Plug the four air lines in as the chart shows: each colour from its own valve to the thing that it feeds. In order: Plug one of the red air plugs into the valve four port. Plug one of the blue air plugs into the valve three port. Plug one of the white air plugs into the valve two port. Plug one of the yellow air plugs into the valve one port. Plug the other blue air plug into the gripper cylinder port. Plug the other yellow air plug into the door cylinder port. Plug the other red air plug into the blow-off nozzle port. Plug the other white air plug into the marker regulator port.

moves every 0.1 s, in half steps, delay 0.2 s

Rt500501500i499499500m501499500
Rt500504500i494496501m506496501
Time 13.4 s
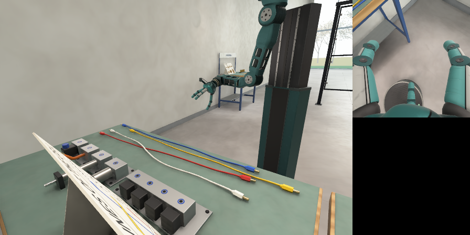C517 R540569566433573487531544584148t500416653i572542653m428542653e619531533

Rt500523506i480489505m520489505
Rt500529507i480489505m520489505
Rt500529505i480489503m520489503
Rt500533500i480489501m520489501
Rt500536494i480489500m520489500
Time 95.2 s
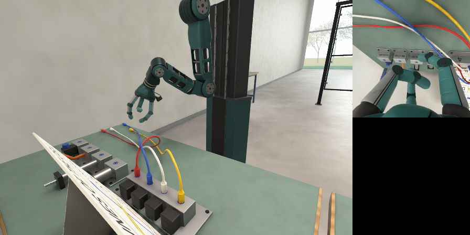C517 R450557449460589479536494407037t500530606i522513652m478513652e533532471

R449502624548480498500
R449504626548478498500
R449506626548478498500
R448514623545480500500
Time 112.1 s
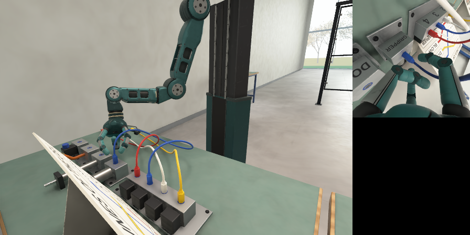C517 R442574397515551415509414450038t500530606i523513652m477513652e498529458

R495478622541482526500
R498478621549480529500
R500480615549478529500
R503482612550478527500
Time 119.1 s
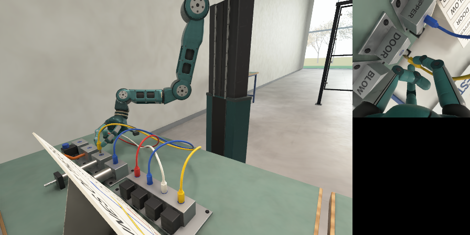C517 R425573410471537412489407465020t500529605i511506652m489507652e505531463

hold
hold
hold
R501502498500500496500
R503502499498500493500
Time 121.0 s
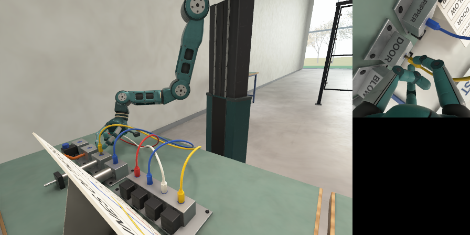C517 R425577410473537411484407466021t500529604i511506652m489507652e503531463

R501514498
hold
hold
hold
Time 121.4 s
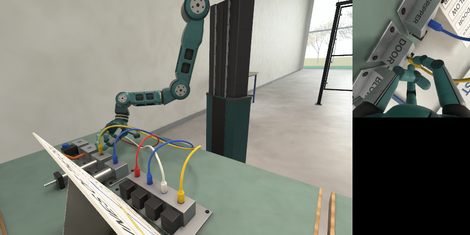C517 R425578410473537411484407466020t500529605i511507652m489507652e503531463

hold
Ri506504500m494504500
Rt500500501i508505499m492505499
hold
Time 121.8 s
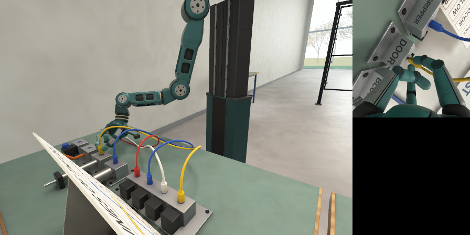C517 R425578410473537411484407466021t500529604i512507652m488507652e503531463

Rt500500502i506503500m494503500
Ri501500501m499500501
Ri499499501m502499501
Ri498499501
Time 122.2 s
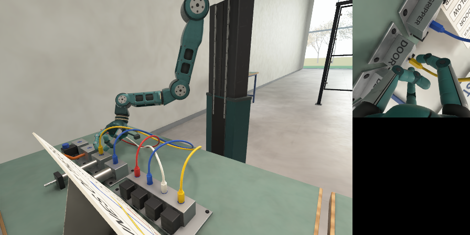C517 R425579410473538411484407466033t500530606i519511651m481511651e503531463

hold
hold
R500490500506498502500
R499478497509498503500
R498474493511496504500
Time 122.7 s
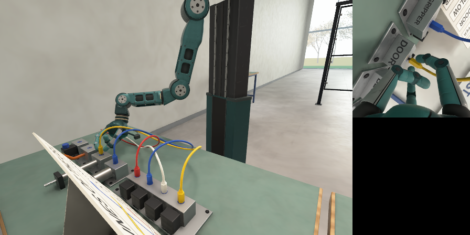C517 R425578410473538412485408465030t500529607i518510652m483510652e503531463

R498478489509496503500
R496486492
hold
R498500499502500501500
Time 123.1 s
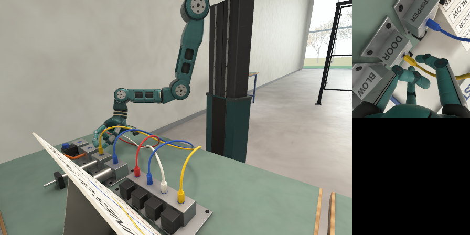C517 R425574409474543414488410458030t500530607i518510652m483510652e503531462

hold
hold
Ri492495501m508495501
Ri488493497m512493497
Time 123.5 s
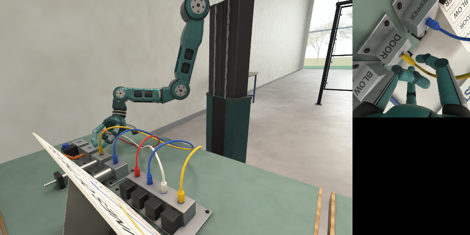C517 R425574408474544414488410458030t500529607i518510652m483510652e502531462

Ri487492496m513493496
Ri484491491m515491492
Ri483490490m517490490
hold
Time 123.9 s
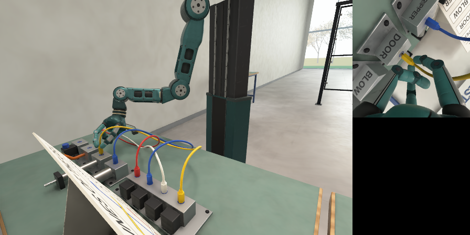C517 R424574408474544414488410458020t500530607i512507653m489506652e502531462

Rt500500499i484491490m516491490
hold
Rt500500499
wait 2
R500504500
R499506497
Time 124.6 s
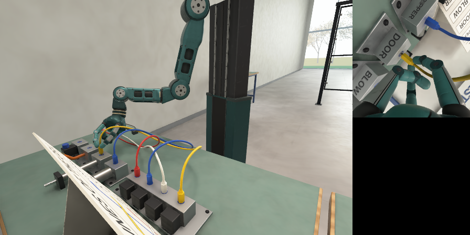C517 R424574408474544414488410458019t500530605i511506652m490506652e502531462

R499510497
R500514500
R500516500
R500518500
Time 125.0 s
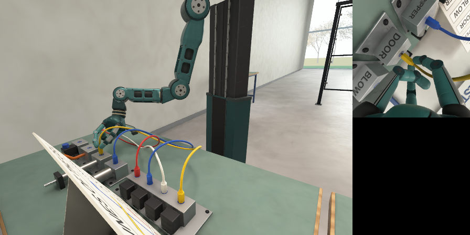C517 R424574408474543414489410458019t500529605i511506652m490506652e502530462

R502520501
R502522501
hold
R502518501
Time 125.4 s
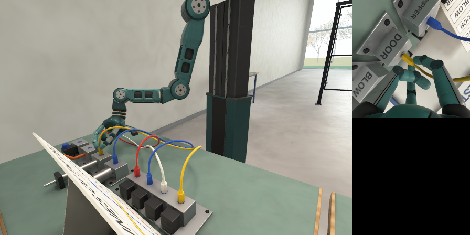C517 R424575408473543414489410458019t500530605i511506652m490506652e502530462

R502516501
hold
hold
hold
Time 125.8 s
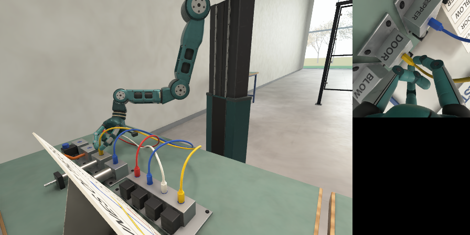C517 R424575408473543414489410459019t500529606i511506652m490506652e502530462

R502508501
R502502501
R502498501
R502494501
R502494501
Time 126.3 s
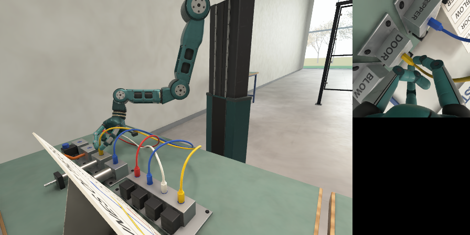C517 R424575408474544414488410458019t500530605i511506652m490506652e502530462

R502494501
hold
hold
hold
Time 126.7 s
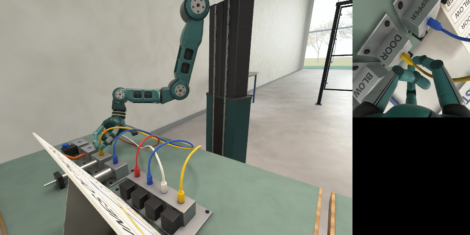C517 R424575408474544414488410457018t500530605i510506652m491505652e502530462

hold
Rt500499498i502501498m498501498
Ri508505499m492505499
Rt500500499
Rt500500501i508505499m492505499
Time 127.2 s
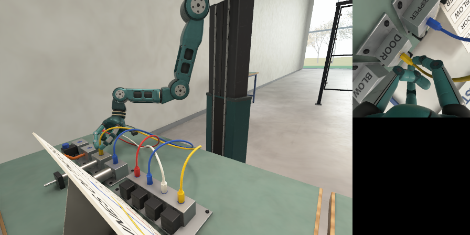C517 R424574408474544414488410458021t500529604i512507651m489506650e502530462

Ri508505501m491505501
Rt500500502i505503502m494504502
R500500500
Ri500500501m499500501
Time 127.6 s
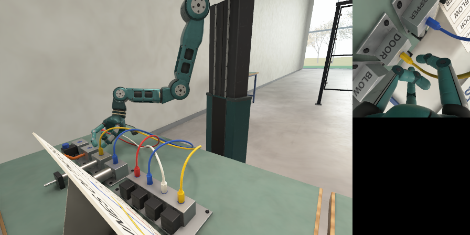C517 R424574408474544414488410458035t500529605i521512651m480512650e502530462

hold
hold
R506498519
R511494540502498501500
R510486566511492504500
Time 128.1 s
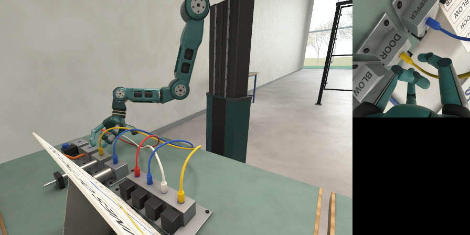C517 R424574408474544414488410458037t500529606i522513652m478513652e503531462

R504482581524484509500
R493480587537478516500
R486482582544474519500
R480482576548472520500
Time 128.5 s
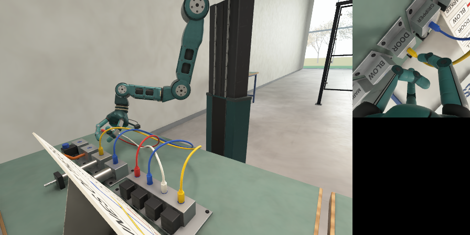C517 R426571425479555419498417444037t500529606i522513652m478513652e503531465

R479484569549472518500
R478482564549472518500
R479484563549472518500
R478484560551472519500
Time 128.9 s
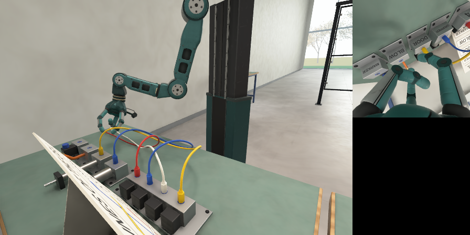C517 R422568440484577438521441422037t500529606i522513652m478513652e499530465

R476486557551472519500
R475488555549474518500
R475488555549474518500
R475490555549474518500
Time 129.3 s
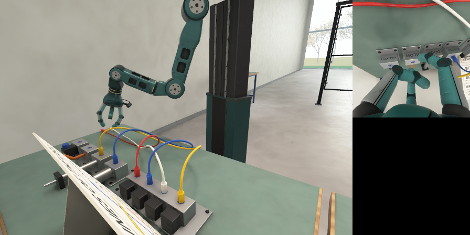C517 R418566451483590461541470414037t500529606i522513652m478513652e497529464

R475492555549472518500
R473496554549472516500
R473498554549474516500
R471502555549474516500
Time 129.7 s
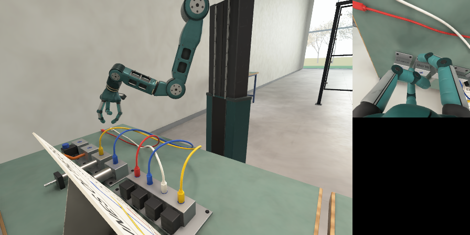C517 R412564464476597490559506420037t500529606i522513652m478513652e499530463

R469508555549474518500
R466520556545476517500
R466530551540478513500
R471538538525486507500
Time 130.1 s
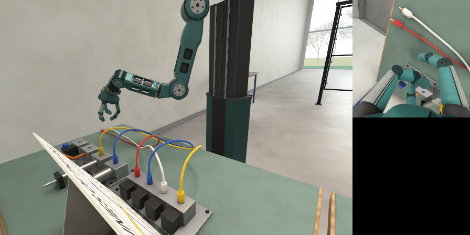C517 R405565476465592517570538440037t500529606i522513652m478513652e503531463

R477538521
R486524510
R495510502
R500502500499500502500
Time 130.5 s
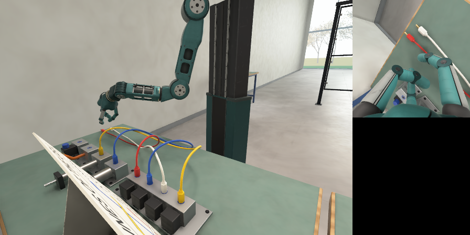C517 R399572483459587528573549452037t500529606i522513652m478513652e502530464

hold
hold
hold
R491512512500504500500
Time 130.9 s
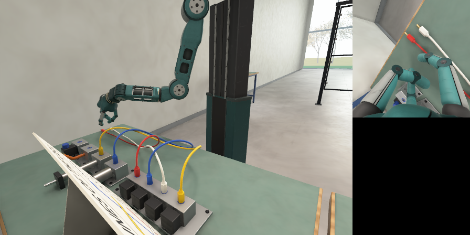C517 R399572483459587527572550452037t500529606i522513652m478513652e502530464

R481526527500506500500
R471542545500510500500
R464554557500514500500
R465556555500514500500
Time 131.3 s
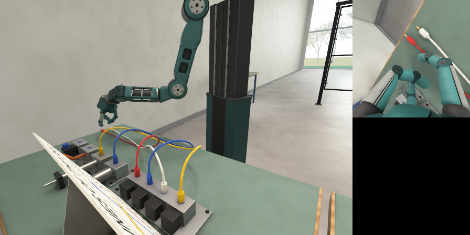C517 R397576487459587529571550450037t500529606i522513652m478513652e497529465

R469550544501510503500
R479538528
R488526515
R495512507500500500500
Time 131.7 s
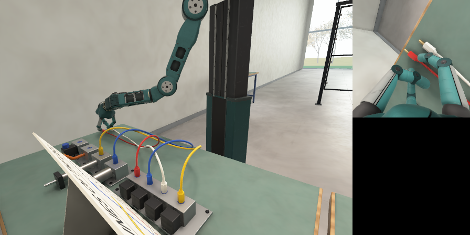C517 R390588498462586532566550444037t500529606i522513652m478513652e486525467

R499506502
Ri502501501
Ri504502502m500500501
Ri502501502m505497501
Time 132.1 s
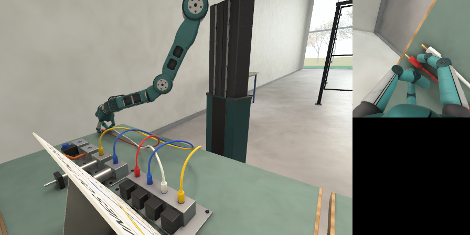C517 R389589498462586533566550444036t500529606i520512652m478513652e484524467

Ri501500500m511493498
Ri489493498m513493497
Ri488493497m513492496
Rm513493495
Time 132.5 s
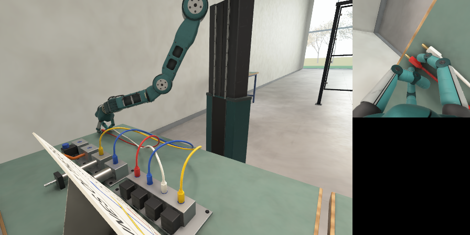C517 R389589498462586533566550444027t500529606i518511652m486508651e484524467

Ri493496497m513492494
Rm514492492
Rm513493493
Rt500500499i492495497
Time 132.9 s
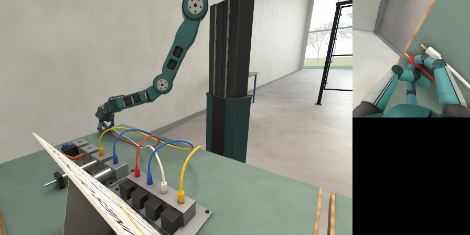C517 R389590498462586532566550444021t500529606i514508652m491505651e484524467

Rt500500498i491495496m511494493
Rm511494493
R500500500
hold
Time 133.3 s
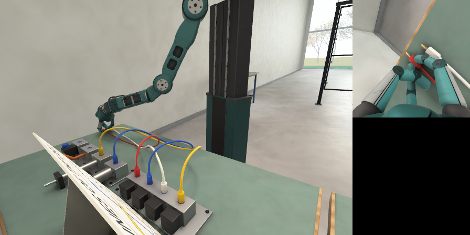C517 R389589498462586532566550444021t500529604i515509653m491505651e484524467

hold
R506488496
R513472488498500499500
R517458470488506498500
R520450452477514494500
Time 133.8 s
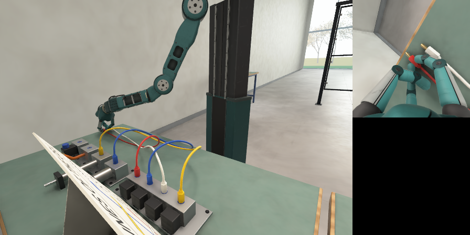C517 R390587497462587532566550444021t500529604i515509653m491505651e487525467

R520450435464518489500
R519456426454520485500
R515464425449522483500
R513468426447522482500
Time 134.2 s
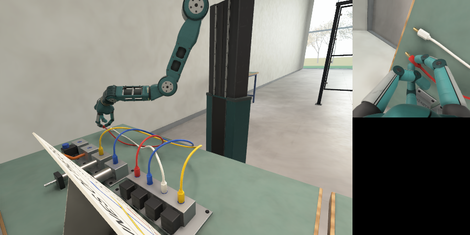C517 R395578485470594515561531427021t500529604i515509653m491505651e489526465

R513470426445522482500
R514472428447520482500
R513474430447520482500
R511476430447522482500
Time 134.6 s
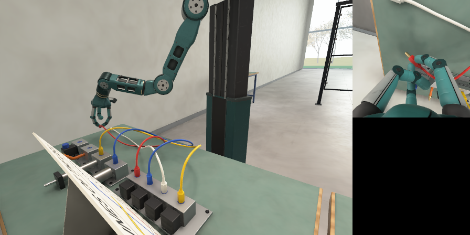C517 R398572469481597483551495414021t500529604i515509653m491505651e483524465

R511478430447522482500
R511482430448520480500
R513486430448520480500
R513488430448520480500
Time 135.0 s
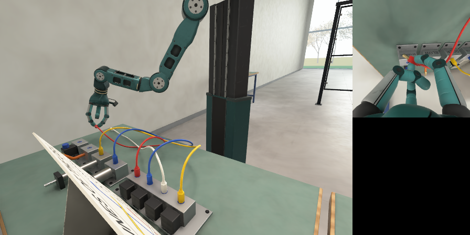C517 R401567453488586451536457417021t500529604i515508652m491505651e479521466

R512492428448520480500
R512500428448520480500
R509514429453518483500
R509530435461516485500
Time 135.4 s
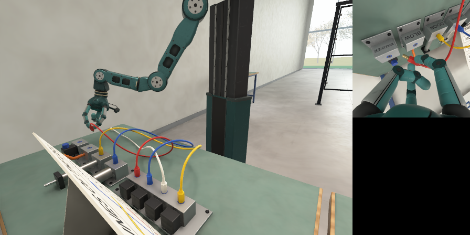C517 R404565436489561422514423438021t500529604i515508652m491505651e478521467

R505538453476510491500
R502538473
R498526489497500501500
hold
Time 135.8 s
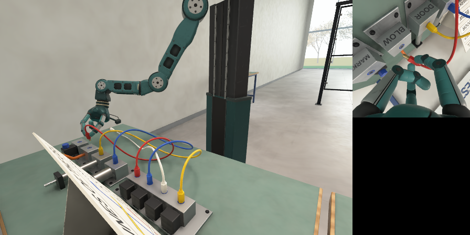C517 R404571427487550414506414449021t500529604i515508652m491505651e479521466

R500504500
hold
hold
R500500500
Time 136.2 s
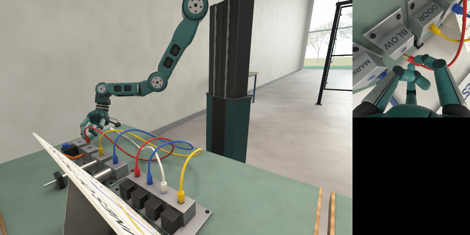C517 R404573426487549414507414450021t500529604i515508652m491505651e478521466

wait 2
R500500496500502494500
R499502491498502489500
R497504486497500484500
R497506484496500483500
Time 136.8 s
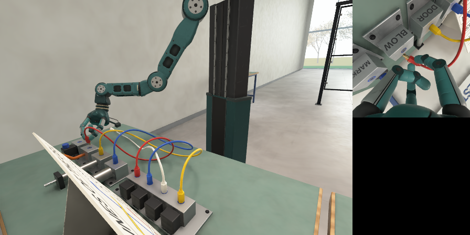C517 R404573426488549414503414450021t500529604i515508652m491505651e477520466

R498506489498500489500
R500508494498500493500
hold
R501502498501500498500
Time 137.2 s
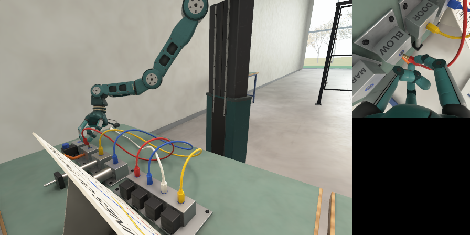C517 R404574423493549413496413452021t500529604i515508652m491505651e472517465

R500500500
hold
hold
hold
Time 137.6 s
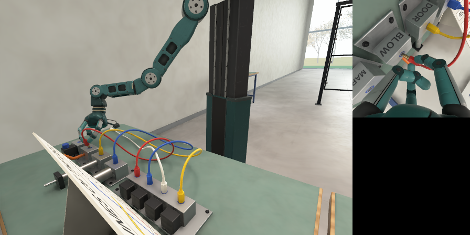C517 R404575423493549413495413451021t500529604i515508652m491505651e471516465

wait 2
R502502501
R502504501
R502508501
R501508503
R501504509
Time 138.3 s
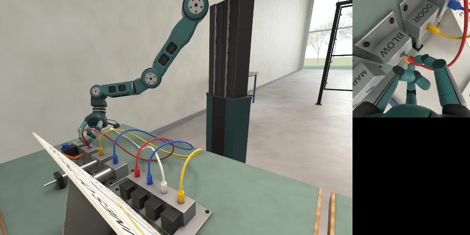C517 R404575423493549413495413451021t500529604i515508652m491505651e471516465

R501500513
R503500516
R503500516
R502502511
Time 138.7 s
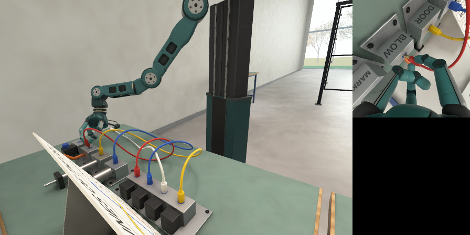C517 R404576425493549413495413452021t500529604i515508652m491505651e472516466

hold
hold
hold
R501500498
